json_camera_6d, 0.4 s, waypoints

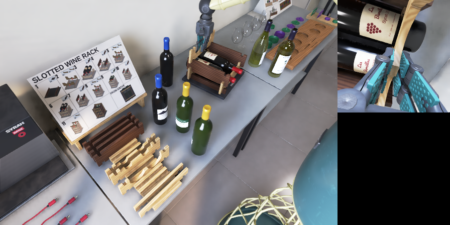R 191 -376 1257, 0 63 77, -81 -45 37, 12. Base. Camera 1708, 0 -63 -77
{"arm": {"position": [0.191, -0.376, 1.257], "rotation": [-0.589, 0.625, -0.512, -0.808, -0.455, 0.374], "gripper": 0.012}, "base": [0.000, 0.000, 0.000]}

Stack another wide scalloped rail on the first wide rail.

{"arm": {"position": [0.190, -0.369, 1.265], "rotation": [-0.589, 0.625, -0.512, -0.808, -0.455, 0.374], "gripper": 0.000}, "base": [0.000, 0.000, 0.000]}
